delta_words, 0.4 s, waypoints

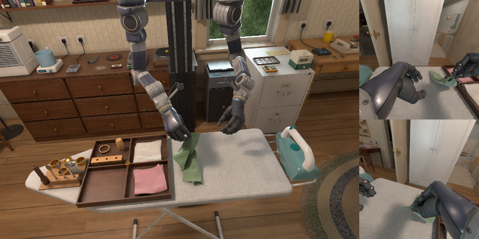R 6 629 651, 54 84 -10, 8 -17 -98, 0, tips 15 35 125, 21 48 125, 3 49 127, -13 47 121, -28 49 109. L 154 631 701, -67 69 -26, -24 13 96, 30, tips 14 -25 124, 21 -69 126, 4 -69 125, -13 -69 122, -27 -72 109. Base. Camera 1649, -3 64 77, 100 5 0

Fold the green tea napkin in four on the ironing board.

R right 0 tipleft 1t502514496i499496498m501495497r500500500l500501500 L left 20 up 2 ccw 3 tipleft 8 open 1t500499500i500501500m500501500r500501500l500501500
